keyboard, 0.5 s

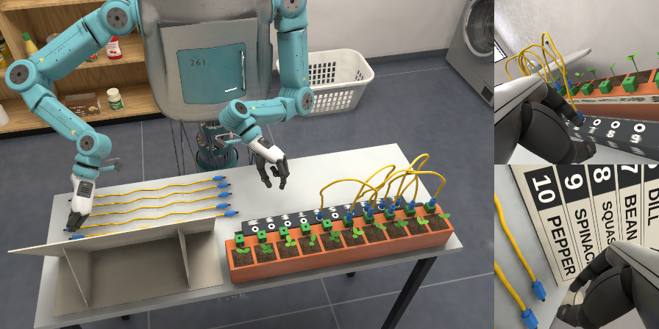R -481 919 663, -56 82 -15, 23 -2 -97, 12, tips 15 27 125, 15 66 126, 7 43 74. L 67 880 760, 17 90 -39, -83 34 44, 13, tips 15 -27 124, 15 -66 125, 7 -43 74. Base. Camera 987, -1 72 69, 100 1 0

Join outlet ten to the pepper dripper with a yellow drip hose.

L> a32 f15 s4 i13 e12 l9
